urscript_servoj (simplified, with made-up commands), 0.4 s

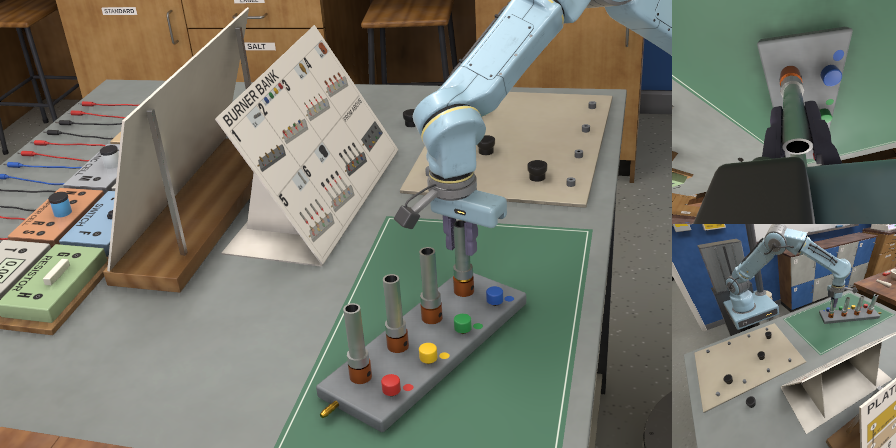R joints -27 45 24 79 -39 69 146, 513 395 112, 0 0 -100, -94 34 0, 21. Torso joints 517. Base. Camera 257 1522 860, 31 -80 -52, -95 -30 -11
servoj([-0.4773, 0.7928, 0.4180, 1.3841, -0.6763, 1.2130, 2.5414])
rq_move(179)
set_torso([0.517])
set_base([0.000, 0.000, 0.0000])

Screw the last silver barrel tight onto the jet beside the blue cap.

servoj([-0.5142, 0.7689, 0.3407, 1.4085, -0.6014, 1.1835, 2.8182])
rq_move(212)
set_base([0.000, 0.000, -0.0004])
